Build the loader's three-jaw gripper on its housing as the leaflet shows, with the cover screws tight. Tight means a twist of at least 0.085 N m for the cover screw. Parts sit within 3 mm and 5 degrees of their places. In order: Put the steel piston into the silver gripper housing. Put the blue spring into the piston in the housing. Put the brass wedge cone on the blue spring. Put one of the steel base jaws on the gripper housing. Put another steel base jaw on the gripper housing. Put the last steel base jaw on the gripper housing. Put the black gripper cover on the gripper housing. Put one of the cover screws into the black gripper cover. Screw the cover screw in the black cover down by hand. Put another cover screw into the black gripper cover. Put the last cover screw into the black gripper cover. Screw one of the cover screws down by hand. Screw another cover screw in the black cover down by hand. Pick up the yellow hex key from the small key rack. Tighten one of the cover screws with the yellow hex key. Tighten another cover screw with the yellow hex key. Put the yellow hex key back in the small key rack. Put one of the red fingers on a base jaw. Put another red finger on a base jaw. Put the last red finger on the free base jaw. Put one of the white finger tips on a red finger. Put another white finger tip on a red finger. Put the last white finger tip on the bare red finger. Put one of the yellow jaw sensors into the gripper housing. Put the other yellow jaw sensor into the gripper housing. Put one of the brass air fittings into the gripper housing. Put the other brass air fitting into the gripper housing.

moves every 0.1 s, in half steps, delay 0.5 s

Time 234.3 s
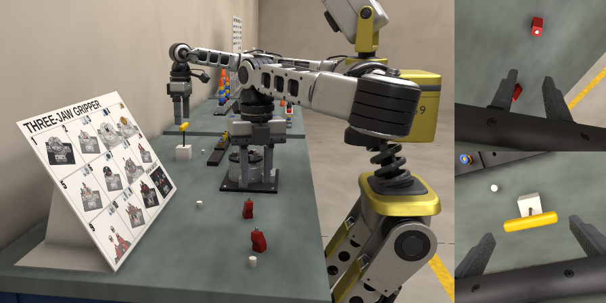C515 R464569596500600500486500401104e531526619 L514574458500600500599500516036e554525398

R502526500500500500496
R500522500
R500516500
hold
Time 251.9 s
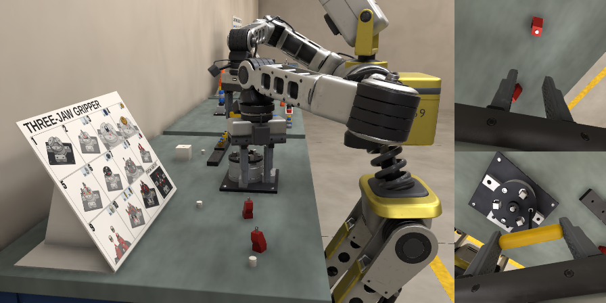C515 R510559546500600500432500573079e537497612 L514574458500600500599500516036e554527398

R498504500500522500500
R498504500500516500500
hold
hold
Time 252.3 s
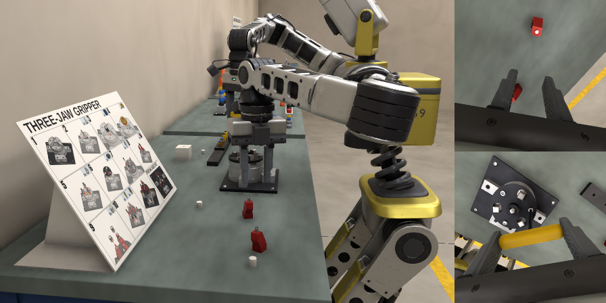C515 R510559546500600499440500580079e538496612 L514574458500600500599500516036e554527398

R500504502500512500500
R500504502500522500500
R500504502500516500500
R498504500500506500500
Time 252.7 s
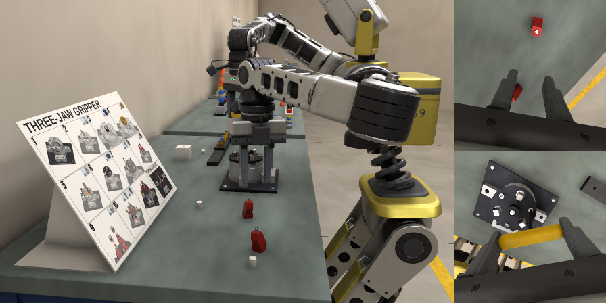C515 R509559546500600500448501586079e538495611 L514574458500600500599500516036e554527398

hold
hold
R500504500500512500500
R500504500500522500500
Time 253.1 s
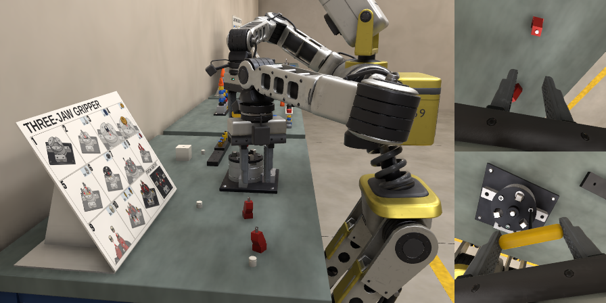C515 R509559546500600499457501590079e539495612 L514574458500600500599500516036e554527398

R500504500500516500500
hold
hold
R500504500500512500500
